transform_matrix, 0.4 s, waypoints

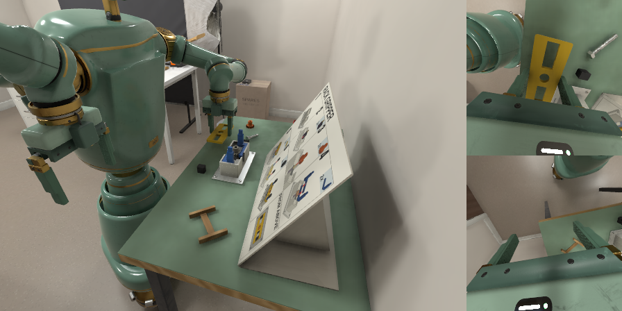R 287 -379 973, 0 0 -100, 0 100 0, 110. L 388 86 854, -1 0 -100, 100 -1 -1, 57. Base. Camera 659 -643 1254, -25 80 -55, 96 29 -1
right matrix: -1.000 0.000 -0.001 0.287 0.000 1.000 0.001 -0.379 0.001 0.001 -1.000 0.973; gripper: 0.110
left matrix: 0.006 1.000 -0.007 0.388 1.000 -0.006 0.001 0.086 0.001 -0.007 -1.000 0.854; gripper: 0.057
base: 0.000 0.000 0.000

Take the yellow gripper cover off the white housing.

right matrix: -1.000 0.000 -0.001 0.287 0.000 1.000 0.000 -0.379 0.001 0.000 -1.000 0.973
left matrix: 0.005 1.000 -0.002 0.386 1.000 -0.005 -0.001 0.084 -0.001 -0.002 -1.000 0.818; gripper: 0.047
